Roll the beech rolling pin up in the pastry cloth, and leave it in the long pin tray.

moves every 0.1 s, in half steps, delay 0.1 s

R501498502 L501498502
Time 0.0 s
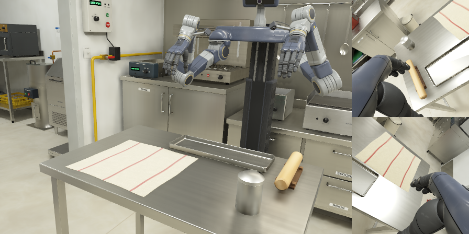C516 R503537576501600500447500415096t515488623i521606624m504606625r487607622l472604602e509553639 L601531526499600501553500585096t515512623i521394624m504394625r487393622l472396602e657544557

B502499500
B507498500
R499500503 B514496500
B521494500
B528491500
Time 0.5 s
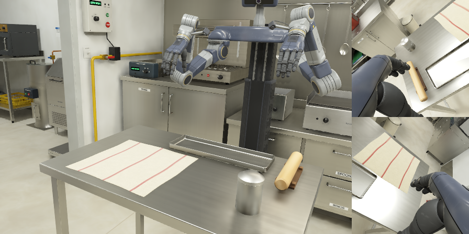C516 R500537574501600500447500415096t515488623i521606624m504606625r487607622l472604602e507553637 L599531524499600500553500585096t515512623i521394624m504394625r487393622l472396602e655543555

B534490500
B539488500
L500498504 B543487500
B547486500
B550485500
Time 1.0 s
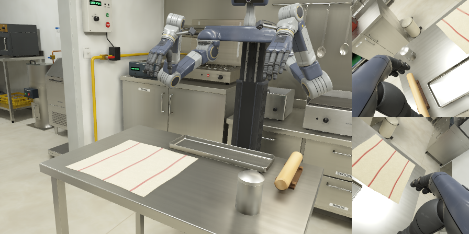C516 R483537559501600500447500415096t515488623i521606624m504606625r487607622l472604602e491553623 L582531509499600501553500585096t515512623i521394624m504394625r487393622l472396602e639543542

B553484500
B554484500
B554484500
B553484500
B551484500
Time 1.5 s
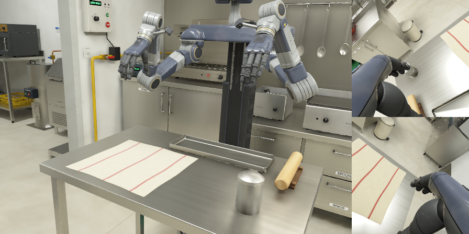C516 R459537538501600500447500415096t515488623i521606624m504606625r487607622l472604602e468553603 L558531488500600501553500585096t515512623i521394624m504394625r487393622l472396602e616543522

B549485500
B546487500
B541488500
B536489500
B531491500
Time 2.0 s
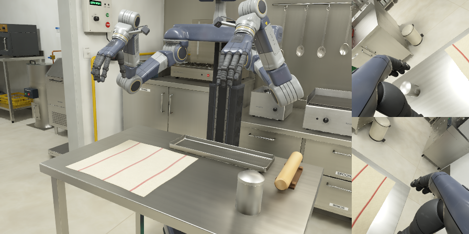C516 R439538521501600500447501415096t515488623i521606624m504606625r487607622l472604602e447553585 L538531471500600501553499585096t515512623i521394624m504394625r487393622l472396602e596543503

B525493500
B518494500
R503498503 B511496500
hold
hold
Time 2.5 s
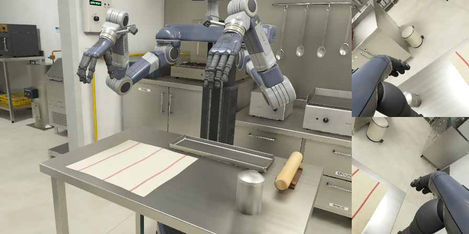C516 R431538514501600500447500415096t515488623i521606624m504606625r487607622l472604602e438553576 L530531464500600501553500585096t515512623i521394624m504394625r487393622l472396602e586543495

hold
hold
L497502499
hold
hold
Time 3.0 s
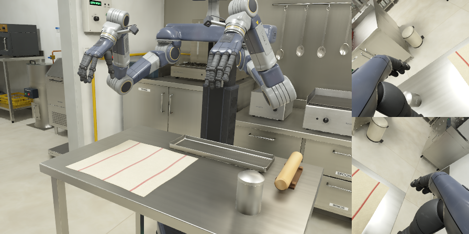C516 R431537514501600500447500415096t515488623i521606624m504606625r487607622l472604602e438553576 L530531464499600501553500585096t515512623i521394624m504394625r487393622l472396602e586543495

hold
hold
L517506504500514500500t500492501i500508501m500508500r500509500l500506503e526506504
L532514504500528500500t500489501i500512501m500512500r500512500l500509505e552512511
L545520505500534500500t500488501i500512501m500512500r500512500e563516517
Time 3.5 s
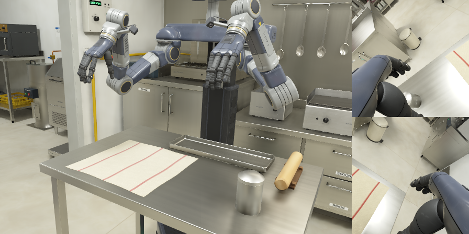C516 R431537514501600500447500415096t515488623i521606624m504606625r487607622l472604602e438553576 L532532464500600501559500581094t515507624i521400625m504398625r488398622l472399604e588544495

L551522507500534500500t500495500i500504500m500505500r500505500l501506503e570514523
L556526509500534500500m500501500r500504500e572514528
L560528510501534502500t500492501i500504500m500502500e575514534
L562530509501532502500t500498500i500502500m500503500e577508539
L567530509500532500500t500493500i500503500m500502500e572506544
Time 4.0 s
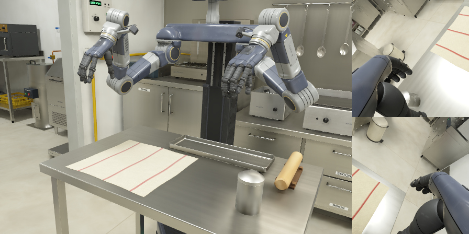C516 R431537514501600500447500415096t515488623i521606624m504606625r487607622l472604602e438553576 L547540466500600501582500557073t515496625i521409626m504407625r488408622l473407608e608548503

L571532509500534500500t500502500i500499500e567504546
L571536509500534500500t500502500e563502547
L571542509500532500500i500499500e551506546
L570546508500532500500e542508543
L568548508500534500500e536506539
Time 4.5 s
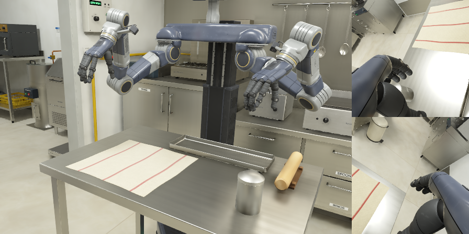C516 R432537514501600500447500415096t515488623i521606624m504606625r487607622l472604602e438553576 L567551468500600501596500529073t515497625i521409626m504408625r488408622l473407608e626550516

L567548509500534500500e532500536
L561550507500534500500e526496530
L557552507500534500500e521494524
L551556507500534500500e518492518
R499500503 L546556507499534498500e516486513
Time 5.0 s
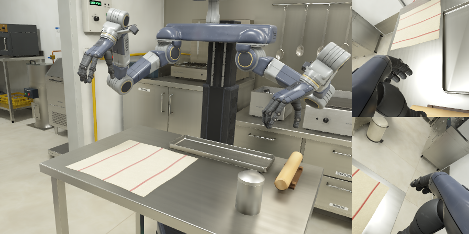C516 R432537514501600500447500415096t515488623i521606624m504606625r487607622l472604602e438553576 L584565469499600501600501496073t515497625i521409626m504408625r488408622l473407608e635550526

L540554507499532498500e510488509
L534554508500532500500e508486503
L527552508500534500500e505484496
L522548506499534498500e498490490
L513544505499534498500e493490483
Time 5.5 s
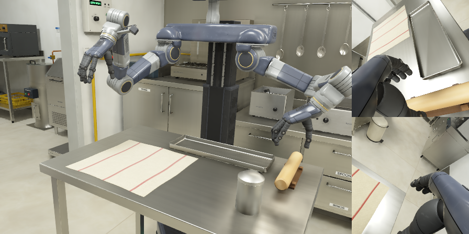C516 R432537514501600500447500415096t515488623i521606624m504606625r487607622l472604602e438553576 L594581471500600501594500465073t515497625i521409626m504408625r488408622l473407608e638547529

L508538503500530500500e493486483
L503522503500518500500e495490487
Le498496494
hold
hold
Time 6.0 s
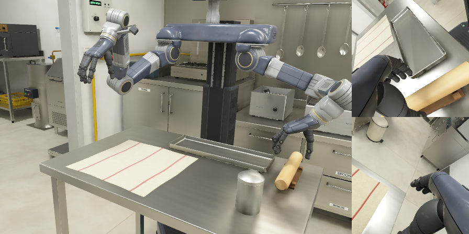C516 R432537514501600500447500415096t515488623i521606624m504606625r487607622l472604602e438553576 L595588471500600501586500449073t515497625i521409626m504408625r488408622l473407608e637544526

hold
hold
hold
L499496503
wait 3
L499510503
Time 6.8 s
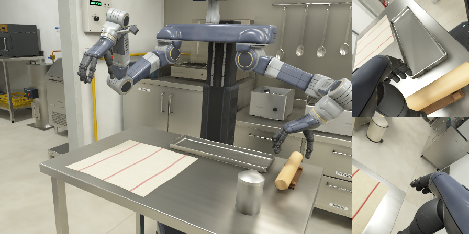C516 R432537514501600500447500415096t515488623i521606624m504606625r487607622l472604602e438553576 L595588471501600501586500449073t515497625i521409626m504408625r488408622l473407608e637544526

L501522502
L501528502
L502532504
L502536504
L502536504
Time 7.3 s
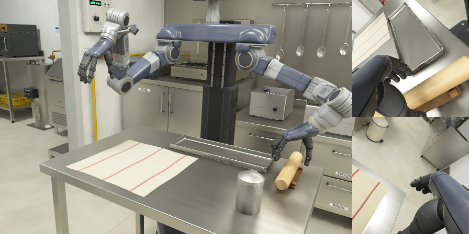C516 R432537514501600500447500415096t515488623i521606624m504606625r487607622l472604602e438553576 L596595471501600501586500449073t515497625i521409626m504408625r488408622l473407608e636547527

L501532502e496508500
L501524502
L501512502
hold
hold
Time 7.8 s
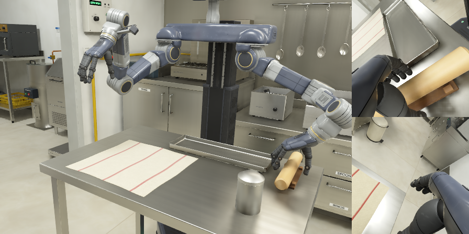C516 R432537514501600500447500415096t515488623i521606624m504606625r487607622l472604602e438553576 L596602471501600501586500449073t515497625i521409626m504408625r488408622l473407608e635550527

hold
Lt500497500i500504500m500505500r500505500l500505501
hold
Lt500497500i500504500m500505500r500505500l500505501
Lt500497500i500504500m500505500r500505500l499501499
Lt500497500i500504500m500505500r500505500l499499499
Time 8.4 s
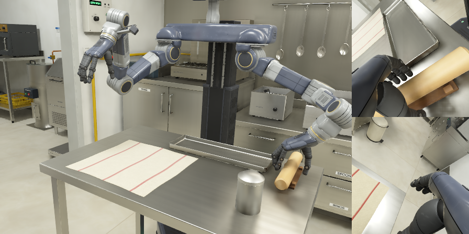C516 R432537514501600500447500415096t515488623i521606624m504606625r487607622l472604602e438553576 L596602471501600501586500449066t515494625i521413626m504414625r488414622l474416611e635550527

Lt500497500i500504500m500505500r500505500l499497498
Lt500496500i500504500m500505500r500505500l499497498
Li500505500m500505500r500505500l499497498
Lt500496500i500505500m500505500r500505500l499493498
Lt500496500i500505500m500505500r500505500l499492498
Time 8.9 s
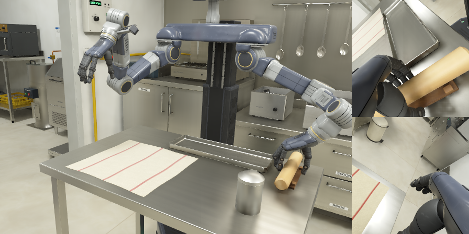C516 R432537514501600500447500415096t515488623i521606624m504606625r487607622l472604602e438553576 L596602471501600501586500449053t515489625i521420626m504422625r488422622l473418611e635550527

Lt500496500i500505500m500505500r500505500
Lt500495500i500506500m500505500r500505500
Lt500495500i500506500m500505500r500505500
Lt500495500i500506500m500505500r500505500
Lt500495500i500506500m500505500r500505500
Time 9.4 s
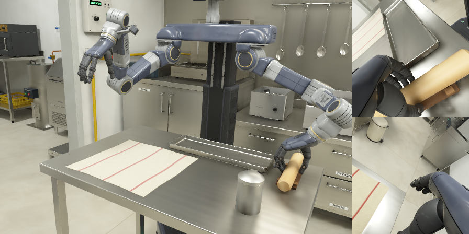C516 R432537514501600500447500415096t515488623i521606624m504606625r487607622l472604602e438553576 L596602471501600501586500449039t515483625i521429626m504429626r488429622l472410609e635550527

Lt500499500i500502500m500501500r500506500
Lt501483496i500508497m500504498r500502499
Lt502466490i500516495m500508497r500504499l500501500
Lt504455482i499522492m500511495r500506498l500502501
Lt504457484r500506498
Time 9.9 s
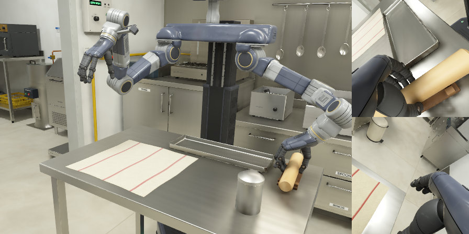C516 R432537514501600500447500415096t515488623i521606624m504606625r487607622l472604602e438553576 L596602471501600501586500449035t516481624i521431625m504431625r487432622l472411609e635550527

Lt503457483i499524492m500513496l500502501
Lt503458483m501513496
Lr501505499l501500500
hold
hold
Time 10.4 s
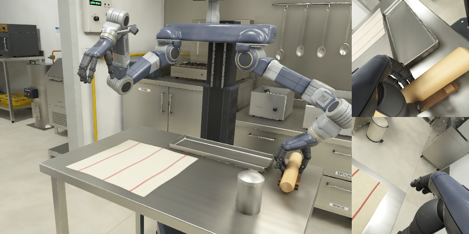C516 R432537514501600500447500415096t515488623i521606624m504606625r487607622l472604602e438553576 L596602471501600501586500449034t517480624i520431625m504431625r487432621l473412610e635550527

L500488504
L500478504
L499472503
L498466501
L498462501t501458483r501506498
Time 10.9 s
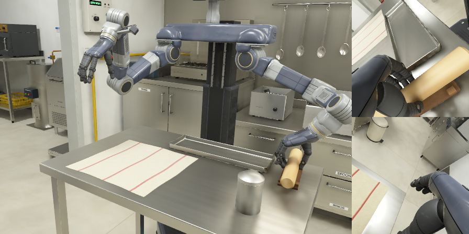C516 R432537514501600500447500415096t515488623i521606624m504606625r487607622l472604602e438553576 L596598471501600501586500449034t517479624i520430625m504431625r488432622l473412610e636549527

L499464503
L500470504
L500474504e505484496
L499484503
hold
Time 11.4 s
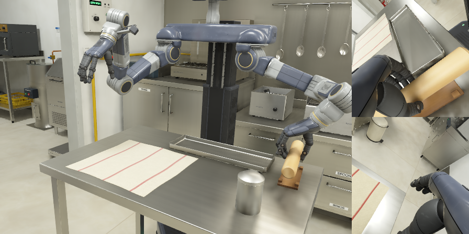C516 R432537514501600500447500415096t515488623i521606624m504606625r487607622l472604602e438553576 L596590471501600501586500449034t517479624i520430625m504431625r488432621l473412610e637546526

hold
L484494509498490501500
L468492516498480501500
L458488519500476500500
L454486519500476500500t500458483
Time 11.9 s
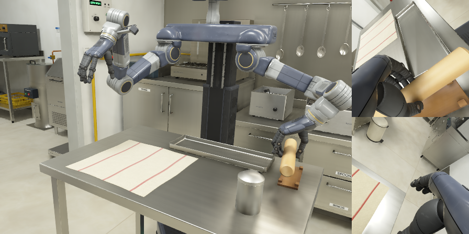C516 R432537514501600500447500415096t515488623i521606624m504606625r487607622l472604602e438553576 L591589472500600501591500458034t517479624i520430625m504431625r488432621l473412610e638547529

L448488521500476500500e504510516
L445490523500476500500e504510514
L440492523500478500500e499514509
L437490520498478501500e495514504
L430490520499476503500e494512500
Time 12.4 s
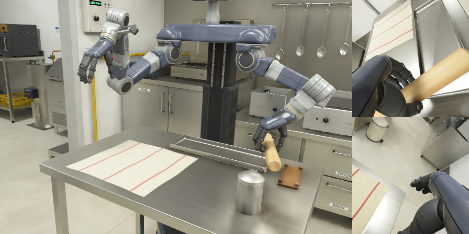C516 R432537514501600500447500415096t515488623i521606624m504606625r487607622l472604602e438553576 L576587477501600501598499479034t516479624i520431625m504431626r488432621l473412610e639551533

L426490520501476502500e491510495
L424490521500476500500e488508488
L422490521500476500500e486506482
L422490520498476501500e484502476
L418490517498476501500e477498466
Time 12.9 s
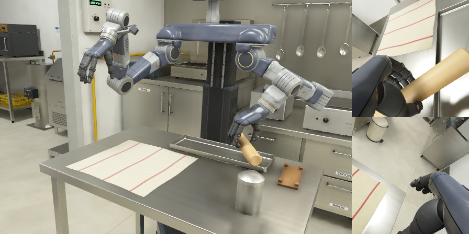C516 R432538514501600500447500415096t515488623i521606624m504606625r487607622l472604602e438553576 L555585482500600501600500502034t516479624i520431625m504431626r488432621l473412610e636553531

L415492514500476500500e472496458
L415494514500476500500e466496454
L415494514499476503500e460496451
L415496514499476503500e453494448
L413498510500476500500
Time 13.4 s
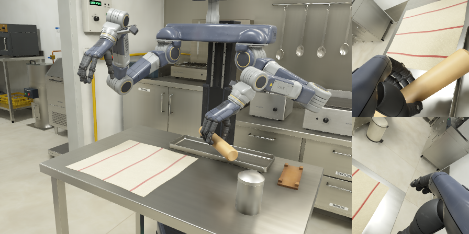C516 R431538514501600500447500415096t515488623i521606624m504606625r487607622l472604602e438553576 L532584485500600501597500525034t515479624i520431625m504431626r488432621l473412610e628552519

L412500506500476500500
L414502506498476501500
L416502507498476501500
L417502504500476500500
L418502501500476500500e416494464
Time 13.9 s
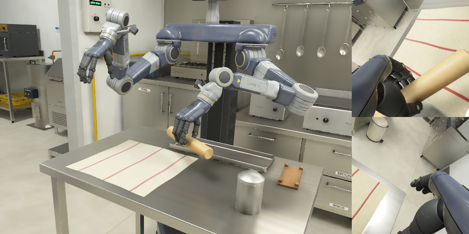C516 R431537514501600500447500415096t515488623i521606624m504606625r487607622l472604602e438553576 L508585486500600501589499546034t515479624i520431625m504431626r488432621l473412610e609551505

L420502501498476501500e416492470
L423506502498476501500e415494477
L424508499498476501500e413496484
L428508498498476501500e414496490
L432508498500476500500e416496496
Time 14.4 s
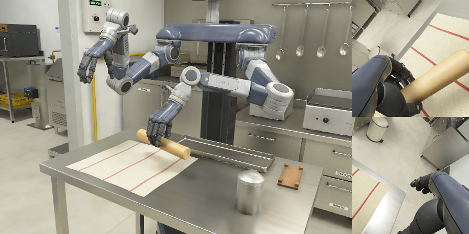C516 R431537514501600500447500415096t515488623i521606624m504606625r487607622l472604602e438553576 L485587485500600501576500565034t515479624i520431625m504431626r488432621l473412610e585550497

L434510497500476500500e420494501
L440514497498476501500
L446516496498478501500
L451518497498484501500
L457518496498492501500
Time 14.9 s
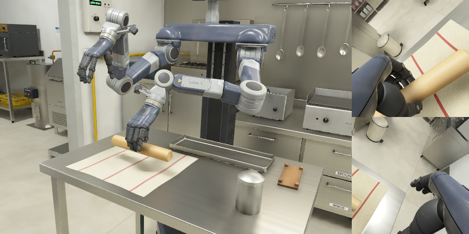C516 R431538514501600500447500415096t515488623i521606624m504606625r487607622l472604602e438553576 L468592484500600501560499580034t515479624i520431625m504431626r488432621l473412610e564549497

L465520493
L474520494
L486512497501500502500
hold
hold
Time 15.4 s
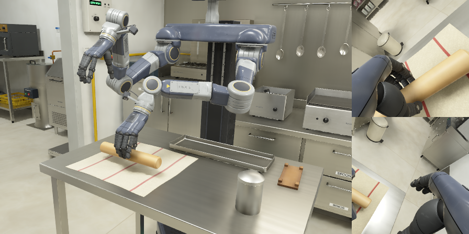C516 R431538514501600500447500415096t515488623i521606624m504606625r487607622l472604602e438553576 L460597482500600501558500582034t515479624i520431625m504431626r488432621l473412610e555550500

hold
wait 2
L503498501
L504498500
hold
Lt502459484m500514495r500506498
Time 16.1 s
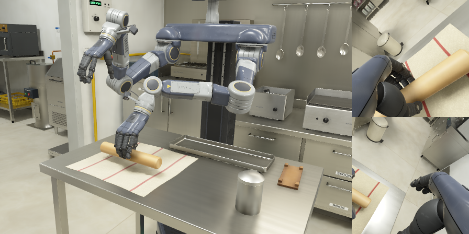C516 R431538514501600500447500415096t515488623i521606624m504606625r487607622l472604602e438553576 L461597482499600501558500582034t515479624i520431625m504431626r488432621l473412610e555550500

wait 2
L503500501
L503506501
L503510501500498500500
L501512502
L500512500500498500500
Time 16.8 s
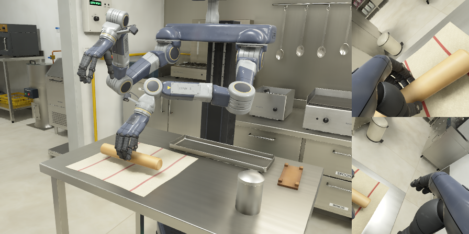C516 R431537514501600500447500415096t515488623i521606624m504606625r487607622l472604602e438553576 L461598482499600501557500582034t515479624i520431625m504431626r488432621l473412610e555551501

L500512500
L501510502498498501500e496498500
L503506501
L503500501500498500500
hold
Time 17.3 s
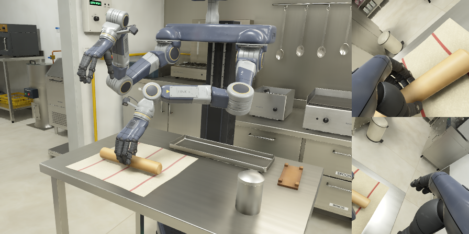C516 R431538514501600500447500415096t515488623i521606624m504606625r487607622l472604602e438553576 L460602482499600500556500583034t515479624i520431625m504431626r488432621l473412610e555551501

L501498502
hold
L503498501
hold
L503500501
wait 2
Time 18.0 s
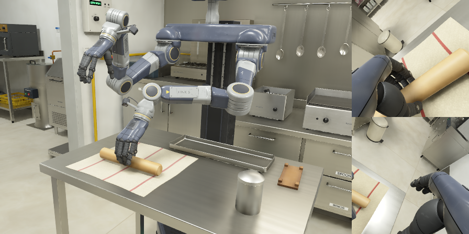C516 R431537514501600500447500415096t515488623i521606624m504606625r487607622l472604602e438553576 L460603482499600501556500583034t515479624i520431625m504431626r488432621l473412610e555552501

hold
Lt500478495i500513497m501507498r500503499
Lt499500500i500501500m500501500r500501500
Lt500501500i500499500m500499500r500498500l500499500
Lt500502500i500497500m500497500r500497500l500497499
Lt500502500i500496500m500496500r500495500l500496499
Lt500506500i500492500m500492500r500492500l500492497
Lt500510500i500488500m500488500r500487500l499489495
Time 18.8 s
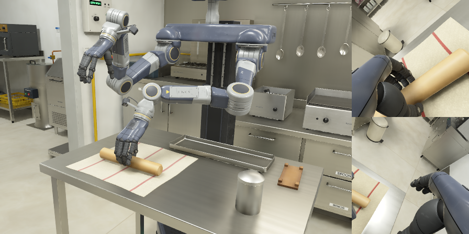C516 R431537514501600500447500415096t515488623i521606624m504606625r487607622l472604602e438553576 L460602482499600501555500583040t515483625i520427626m504428626r488429621l473410609e555552501

Lt500507500i500491500l499492496
Lt500503500l500497499
Ll499500500
Li501500500l500502501
Ll500504502
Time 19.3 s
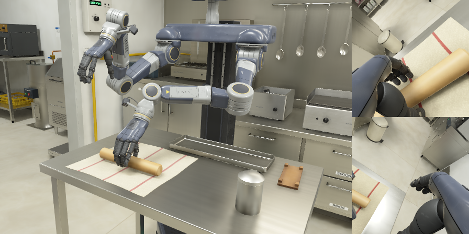C516 R431537514501600500447500415096t515488623i521606624m504606625r487607622l472604602e438553576 L460602481499600501556500583060t515491625i520416626m504416626r488416621l472402606e555552501

Ll500505502
Ll500505502
Ll500505502
hold
hold
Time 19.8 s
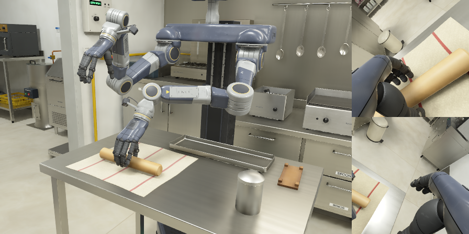C516 R431537514501600500447500415096t515488623i521606624m504606625r487607622l472604602e438553576 L460602482499600501556500583060t515491625i521417626m504416626r488416621l472409608e555552501

R493506494t500508501i500492501m500492500r500492500l500494503 L503490501l500501500
R486516486t500511501i500488501m500488500r500488500l500491505 L503480501
R482522484t500512501i500487501m500488500r500488500 L504474498
R481524480t500512500i500489500m500488500r500488500l501494503 L506472498l500501500
R480530478t500512500i500489500m500488500r500488500l501491503 L510470492l500502500
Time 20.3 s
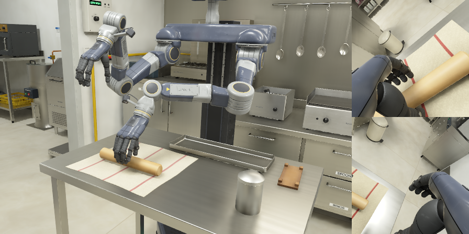C516 R428541511501600500447500415081t515499624i521594626m504595625r488595622l472597606e438554577 L461599481499600501555500583060t515491625i521417626m504416626r488416621l472411609e555550500

R480534478498500501500t500512500i500490500m500488500r500488500l501490502 L512468486498498501500
R481536475t500505500i500499500m500499500r500495500l500492501 L514468481
R482538473t501519498i500492499m500496499r500495500l500494500 L518472475
R486542471t500503500i500496500m500496500 L522476469
R488544470499500503500t500510499i500493500m500494500 L523480467e518484490
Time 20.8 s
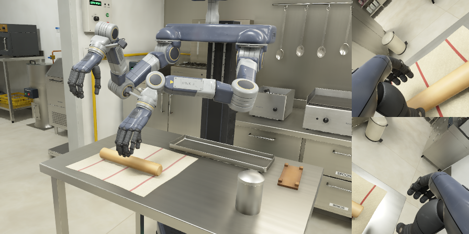C516 R422550504501600500447500415053t515515624i521582626m504584625r488582622l473584609e439558578 L464591477499600500555501584060t515491625i521417626m504416626r488416621l472413609e558548498

R490548472t499494500i500501500m500498500l500499500 L523484467
R494550470t500495500i500501500 L522488465498498501500
R494554470498500501500 L521492463
R496554469 L523496460
R498556470 L523500460
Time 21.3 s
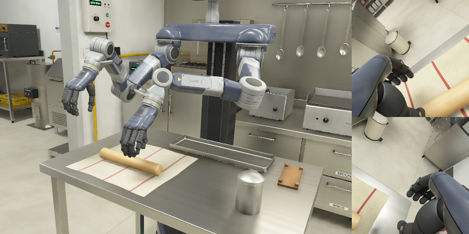C516 R419564495500600499448499415048t515515624i521579625m504579625r488579622l473582609e442562579 L470587467499600499554501584060t515491625i521417626m504416626r488416621l472413609e563545496

R501554471 L521502461
R504552474 L519506462
R508552477498500501500 L518510464498498501500
R506550478 L516514465
R507548480 L512518467e502498499
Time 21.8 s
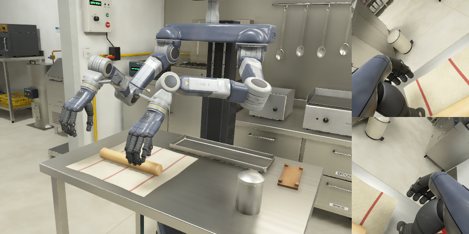C516 R420580487500600499448499415049t515515624i521579625m504579625r488579622l473581609e446566579 L475589455499600499554502584060t515491625i521417626m504416626r488416621l472413609e567546496

R509544481498500501500 L508522473
R510542483 L506524478
R510540487 L505526485
R511536489498500501500 L506526489498498501500
R511532491 L504524494
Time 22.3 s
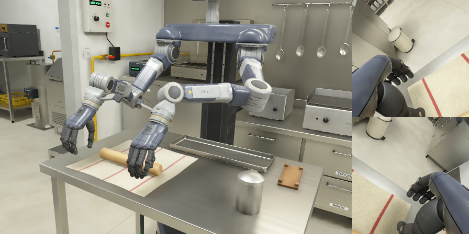C516 R422593481500600498448499415049t515515624i521579625m504579625r488579622l473581609e450569578 L477596448498600499553502585060t515491625i521417626m504416626r488416621l472413609e567547496

R510526494e502502499 L502520499
R506514498 L501512502
R503502501
hold
R502498504
